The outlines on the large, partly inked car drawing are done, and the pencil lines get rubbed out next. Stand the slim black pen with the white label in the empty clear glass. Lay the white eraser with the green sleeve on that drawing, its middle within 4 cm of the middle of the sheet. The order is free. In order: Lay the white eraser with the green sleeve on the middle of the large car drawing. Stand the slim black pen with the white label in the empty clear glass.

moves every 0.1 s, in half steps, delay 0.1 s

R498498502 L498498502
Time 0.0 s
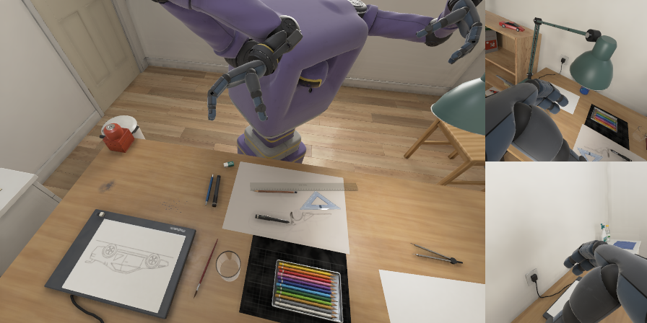C553 R495575335498562422402485491082t517489604i526592607m507592607e454532397 L622567391426561471453484587082t517511604i526408607m507408607e678591465

R499492504 L499492504
R499478504e505476505 L497478505e493490495
R497460505e508454511 L497460505e487476494
R497448507e508444511 L497448507e485466495
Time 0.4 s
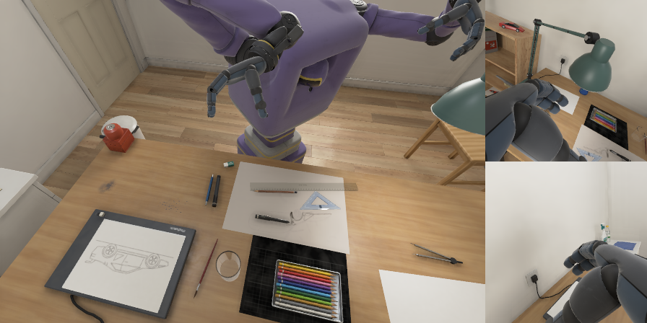C553 R495572335498562422402485491082t517489604i526592607m507592607e454531398 L621564391426560471453484587082t517511604i526408607m507408607e678589465

R499446504e508446509 L499446504e485464495
R500452502e509448506 L500452500e487464498
R500458500e511452502 L502460500e490468502
R500458500e511452502 L500460502e490468500
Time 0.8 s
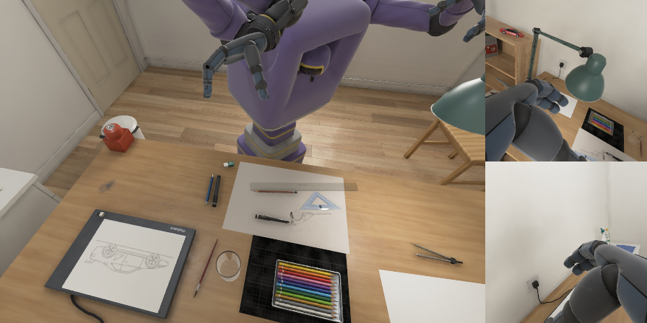C553 R495561335498562422402485491082t517489604i526592607m507592607e455519401 L621553391426561471453484587082t517511604i526408607m507408607e675581464

R500462502e511452502 L500462502e488472500
R500474502e513454495 L500474500e490480502
R502488500e511472494 Le494494499
hold
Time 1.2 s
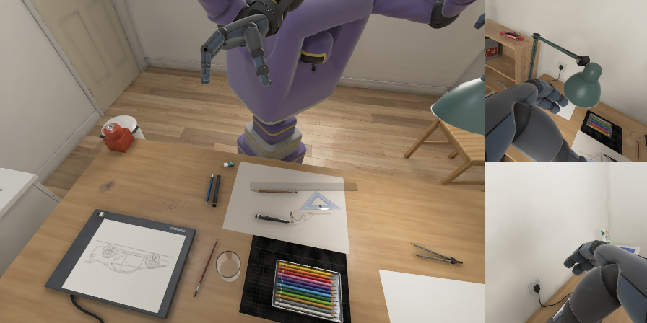C553 R495555335498562422402485491082t517489604i526592607m507592607e457509402 L621547391426561471453484587082t517511604i526408607m507408607e672575465

hold
hold
hold
R496506509502504498500t500506501i500493500m500493500 L499496504
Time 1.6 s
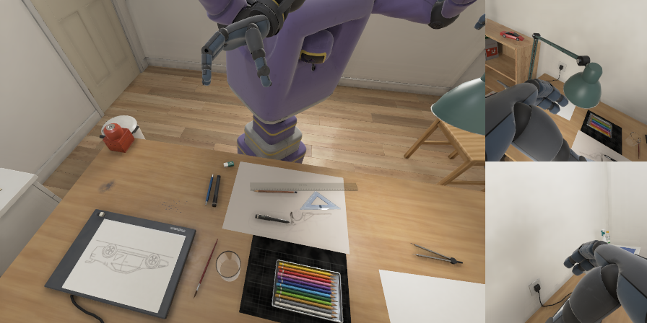C553 R495555335498562422402485491082t517489604i526592607m507592607e458508401 L621547391426561471453484587082t517511604i526408607m507408607e672575464

R494518511507508493500t500511501i500488500m500488500
R493538518514516487500t500511501i500488500m500488500
R489556527519524482500t500513500i500488500m500488500
R484572534524530477500t500512500i500488500m500488500
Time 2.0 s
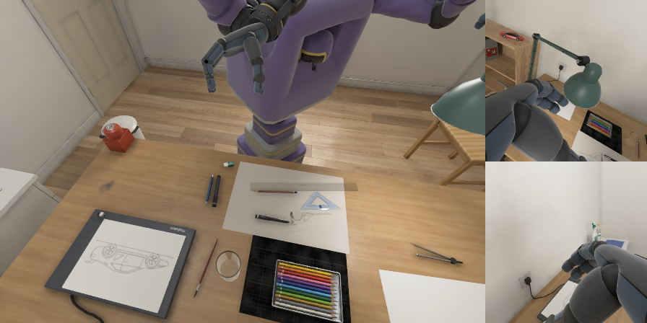C553 R494562338495568427400492499065t517500606i526581607m507581607e458509399 L621547391426561471453484587082t517511604i526408607m507408607e672575464

R483584538527534472500t500513500i500488500m500488500
R481588540529536470500t500506500i500498500m500499500
R479590541529536472500t501517498i500490498m500495499
R479590541529536472500t500503500i500497500m500498500
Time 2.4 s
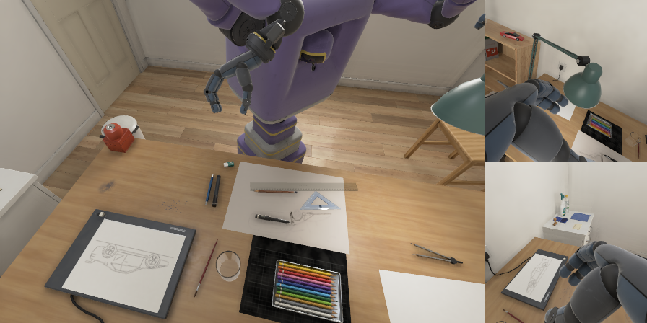C553 R490581346494582444404510525043t517512606i526571607m507571607e456514393 L622547391426561471453484587082t517511604i526408607m507408607e672575464

R479590541529536472500t501515498i500486497m500492499
R479588539529536470500t500497500i500499500m500500501
R479590539529536470500t500496500m500500501
R479590539529536472500m500503501
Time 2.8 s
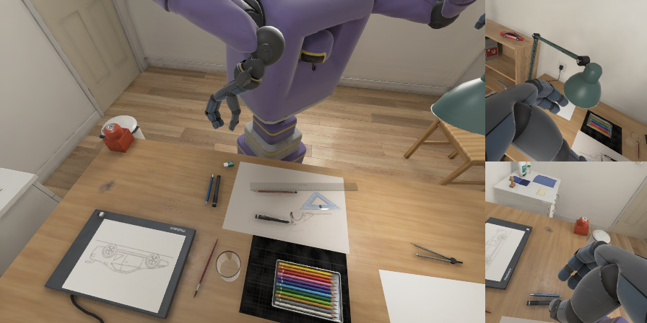C553 R487601355501593464418521553028t517521605i526564606m507564606e448526387 L622547391426561471453484587082t517511604i526408607m507408607e672575464

R477590541529538472500i500501500
R477592541529538472500e457568508
R477592541529536472500e468546512
R477590541529534472500e480530510
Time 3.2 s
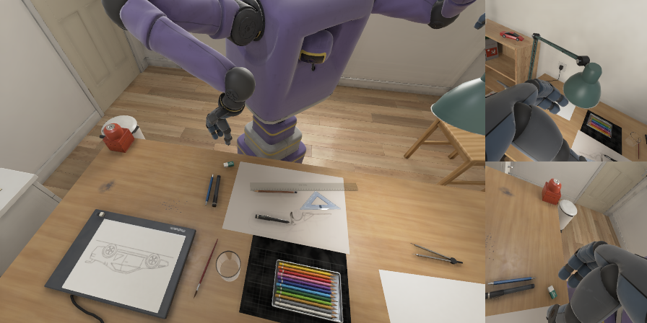C553 R483622364514598483442522578035t517515605i526566606m507566606e437542388 L621547391426561471453484587082t517511604i526408607m507408607e672575464

R477590541529536472500
R477592541529536472500
R477594541529536470500
R478592543527536470500
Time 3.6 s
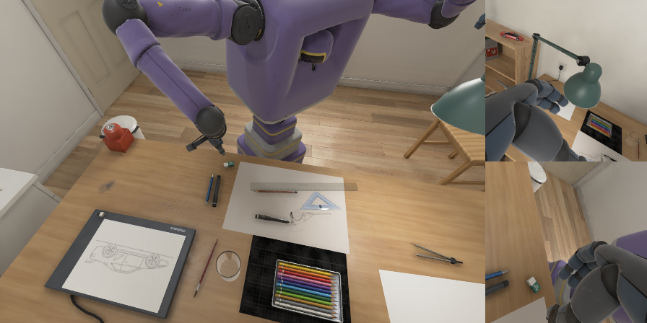C553 R479643373533594499469512594035t517515605i526566606m507566606e434549389 L621547391426561471453484587082t517511604i526408607m507408607e672575464

R478590543527536472500
R479580539526532477500
R484568532520526480500
R489548525513518485500
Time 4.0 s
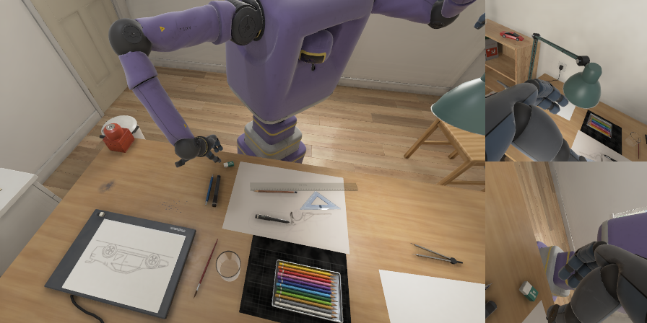C553 R475662381552585506495496600035t517515605i526566606m507566606e432561388 L621547391426561471453484587082t517511604i526408607m507408607e672575464

R493528516508512490500
R498510509
hold
R500496502
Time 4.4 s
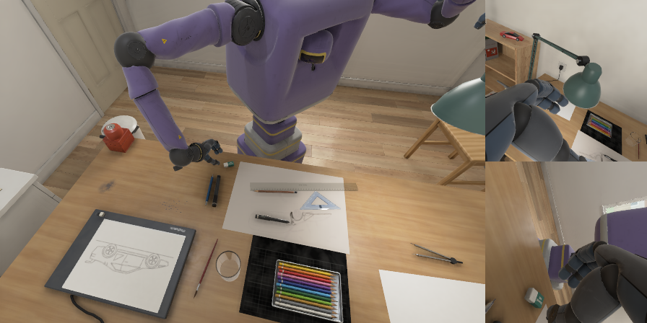C553 R474667384557582507502490600035t517515605i526566606m507566606e431568388 L621547391426561471453484587082t517511604i526408607m507408607e672575464

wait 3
R501496504
R501494504
hold
hold
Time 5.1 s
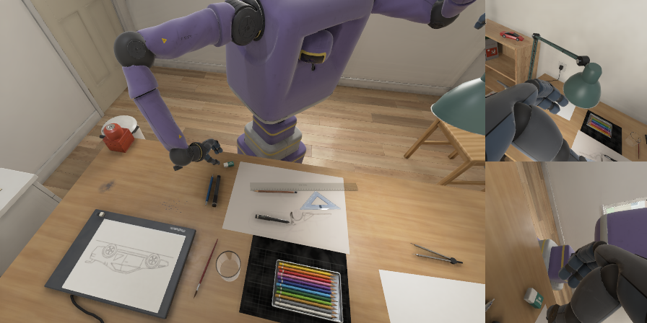C553 R474667384557582507502491600035t517515605i526566606m507566606e431568388 L621547391426561471453484587082t517511604i526408607m507408607e672575464

hold
R507502505500498500500
R514510508500496500500
R522520508500494500500
R526526509500492500500
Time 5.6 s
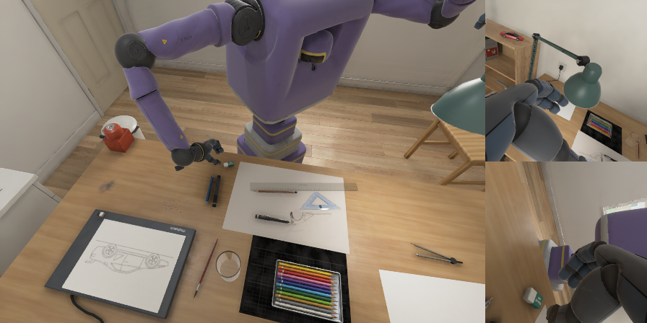C553 R475668385557582508501490600035t517515605i526566606m507566606e431570388 L621547391426561471453484587082t517511604i526408607m507408607e672575464

R524530510500492500500
R520532508500492500500
R513528506
R507524503
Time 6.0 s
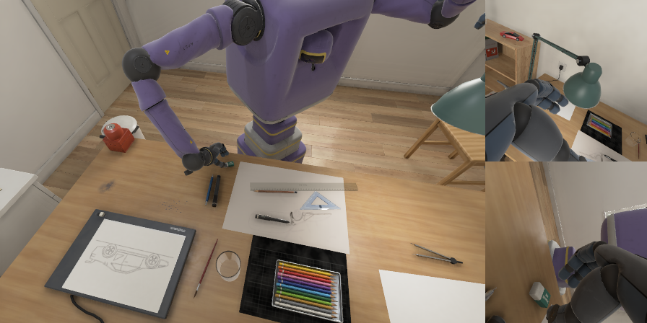C553 R480675386557582511495490599035t517515605i526566606m507566606e432579388 L621547391426561471453484587082t517511604i526408607m507408607e672575464

R503520504
R501516504
R498510502
R498504502
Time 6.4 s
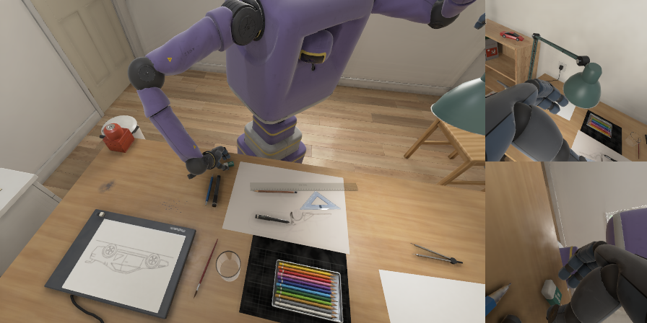C553 R481680386557581512494490599035t517515605i526566606m507566606e433584388 L621547391426561471453484587082t517511604i526408607m507408607e672575464

R500500502
hold
hold
R500494502t500505500i500495500m500495500
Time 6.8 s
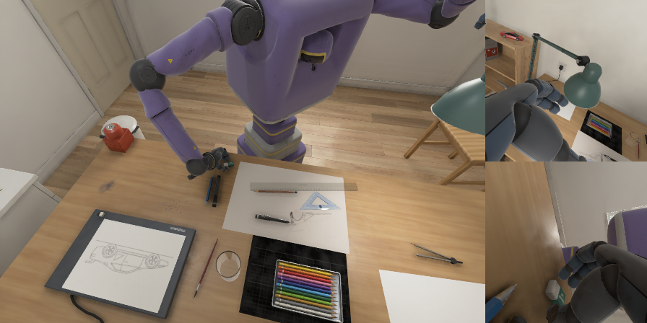C553 R481681386557582511494490599035t517515605i526566606m507566606e433585388 L621547391426561471453484587082t517511604i526408607m507408607e672575464

R500492502
R500492502i500495500m500495500
Rt500504500i500495500m500495500
Ri500495500m500495500
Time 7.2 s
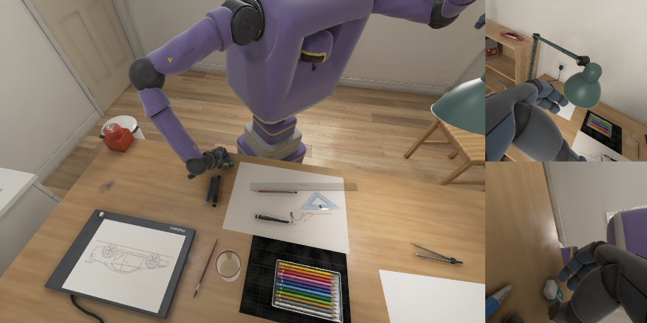C553 R481680386557582511494490599026t517519605i526561606m507561606e433584388 L621547391426561471453484587082t517511604i526408607m507408607e672575464

Ri500495500m500495500
Rt499503500i500495500m500495500
Ri500495500m500495500
Rt500503500i500495500m500495500
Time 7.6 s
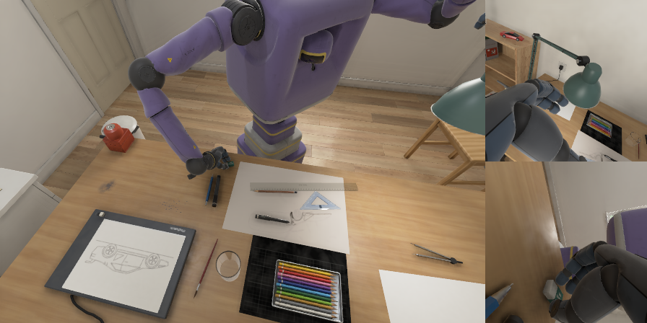C553 R481680386557582511494490599017t517522605i526555606m507555606e433584388 L621547391426561471453484587082t517511604i526408607m507408607e672575464

R500498502t500503500i500495500m500495500
Rt500504500i500495500m500495500
Ri500495500m500495500
R500490502t500504500i500495500m500495500
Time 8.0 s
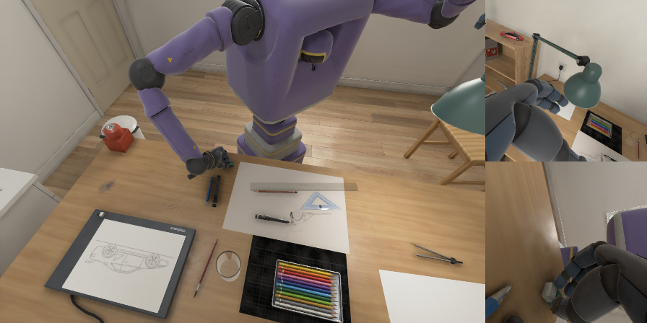C553 R481680386557582511494490599008t517526605i526549607m507549607e433584388 L621547391426561471453484587082t517511604i526408607m507408607e672575464

R500480502t500504500i500499500m500495500
R500464502t500504500i500501500
R500454502t500504500
R501460504t500504500
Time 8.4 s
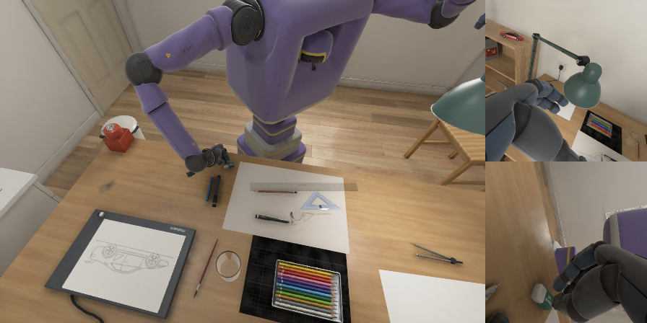C553 R481675386557582511494490599000t517530605i526546607m507546607e433580388 L621547391426561471453484587082t517511604i526408607m507408607e672575464

R501474504t500504500
R500486502t500504500
Ri500501500m500499500
Rt500502499i500496499m500498499
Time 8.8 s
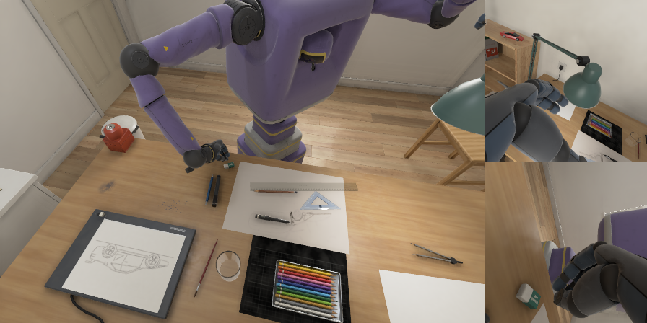C553 R481671386557582511494490599000t517534605i526546607m507546607e432575388 L621547391426561471453484587082t517511604i526408607m507408607e672575464

Rt501506497i500493497m500496498
Rt501508497i500492497m500495499
Rt500501499i500500499m500503500
Rt500488501i500513501m500510501
R500498502500498500500t500480501i500521501m500521501
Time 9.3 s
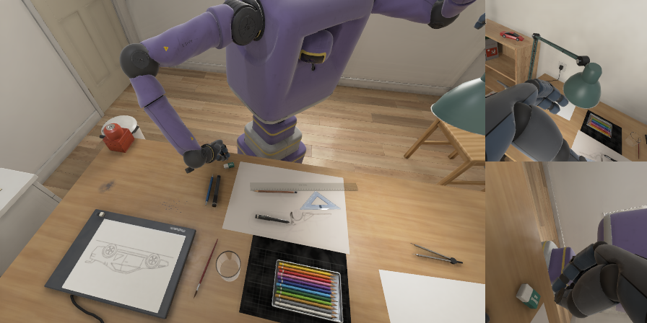C553 R481671386557582511494490599000t517535605i526545606m507545606e432575388 L621547391426561471453484587082t517511604i526408607m507408607e672575464

R500500500t500480501i500520500m500518500
R500502500500498500500m500513500
R500502500
R500500500498496500500t500498500i500502500
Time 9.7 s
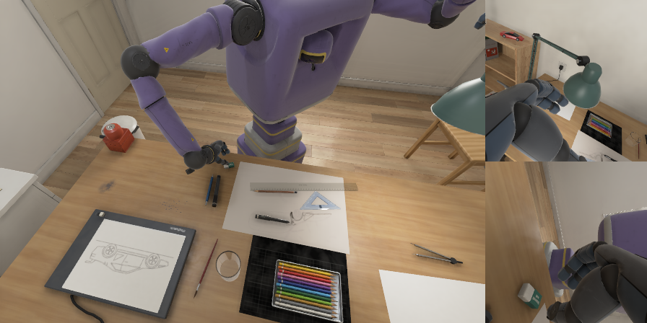C553 R481671386557581512493490599034t517516606i526565606m507565606e432576388 L621547391426561471453484587082t517511604i526408607m507408607e672575464

R500500500
R502502500500498500500
R502502500500498500500
R500502500500496500500
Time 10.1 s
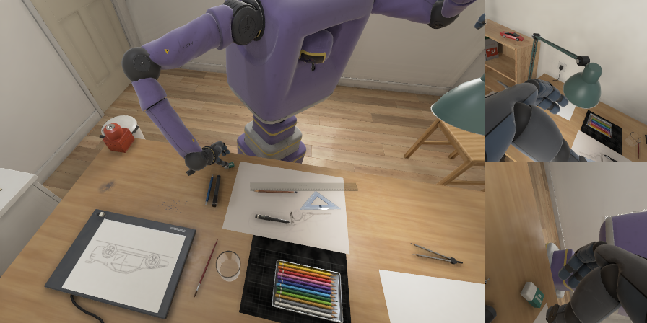C553 R482672385556582513491490599036t517514606i526566607m507566607e432577388 L621547391426561471453484587082t517511604i526408607m507408607e672575464

R500500498
R500502498500498500500
R500504500500498500500
R500506502500498500500
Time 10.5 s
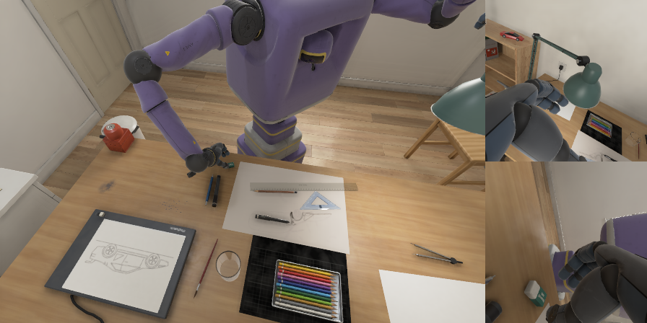C553 R481673385556582515489490599036t517514606i526566607m507566607e433579387 L621547391426561471453484587082t517511604i526408607m507408607e672575464

R500512502
R500518502
R500520502
R500520502
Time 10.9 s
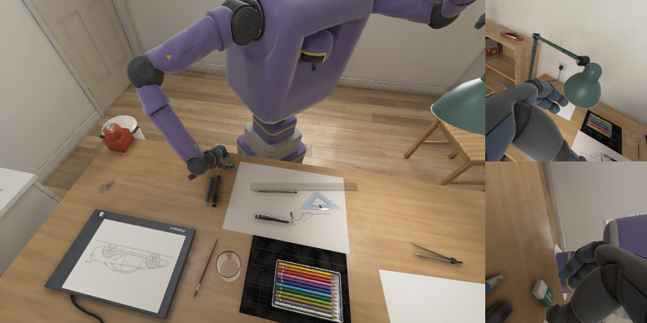C553 R482677385556582515488490599036t517514606i526566607m507566607e433582388 L621547391426561471453484587082t517511604i526408607m507408607e672575464

R500518502
R500512502
R500506502
hold
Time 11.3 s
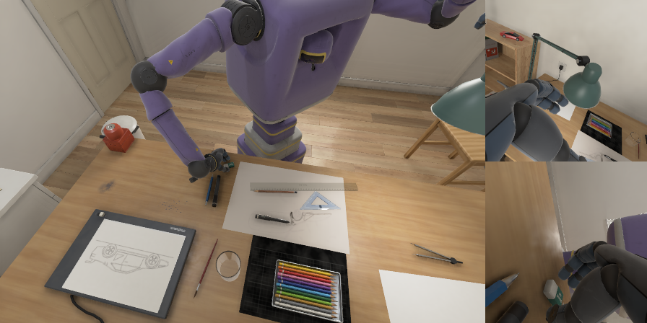C553 R482680385556582515488490599036t517514606i526566607m507566607e434586388 L621547391426561471453484587082t517511604i526408607m507408607e672575464

hold
R498498502
hold
Rt500506500i500495500m500495500
R500494502
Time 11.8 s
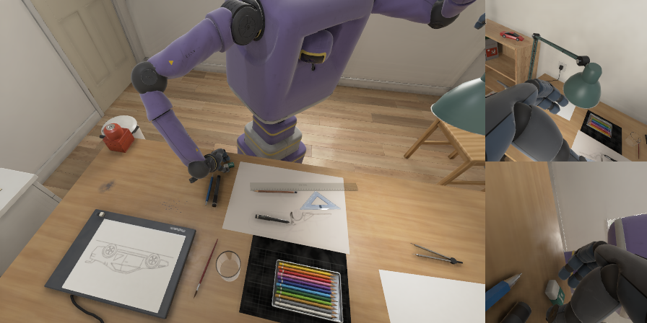C553 R481681385556582515488490599036t517514606i526566607m507566607e434587388 L621547391426561471453484587082t517511604i526408607m507408607e672575464

R500490502i500495500m500495500
Rt500505500i500495500m500495500
Rt500504500i500495500m500495500
Rt500504500i500495500m500495500
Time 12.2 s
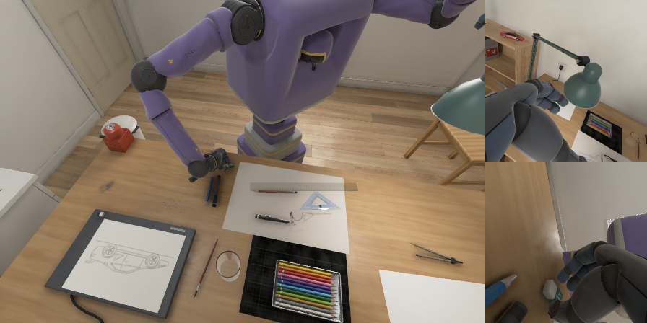C553 R481680385556582515488490599023t517521606i526559607m507559607e434586388 L621547391426561471453484587082t517511604i526408607m507408607e672575464

Rt500504500i500495500m500495500
Rt500504500i500495500m500495500
Rt500504500i500495500m500495500
Rt500505500i500495500m500495500
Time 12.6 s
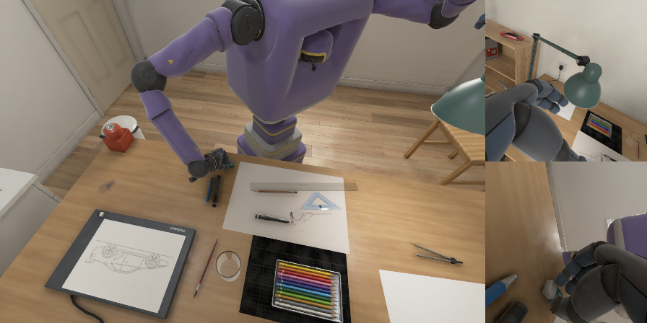C553 R481680385556582515488490599012t517525606i526553607m507553607e434586388 L621547391426561471453484587082t517511604i526408607m507408607e672575464

R500498502t500505500i500495500m500495500
Rt499505500i500495500m500495500
Rt499505500i500494500m500494500
R500490500t500505500i500500499
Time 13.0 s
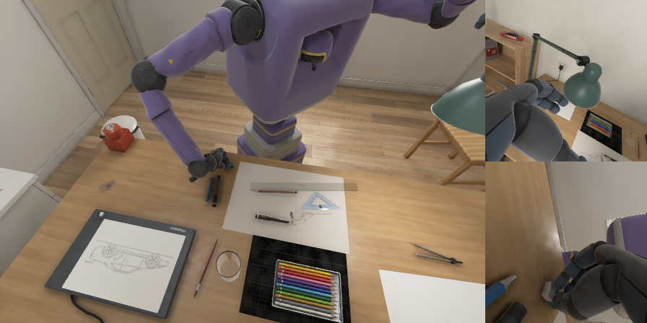C553 R481680385556582515488490599002t517531606i526549607m507549607e434586388 L621547391426561471453484587082t517511604i526408607m507408607e672575464

R500480500i500498499m500499499
R502466502t501505498i500496498m500498499
R501456504t501508497i500493498m500496499
R501458504t501511495i500491496m500494498
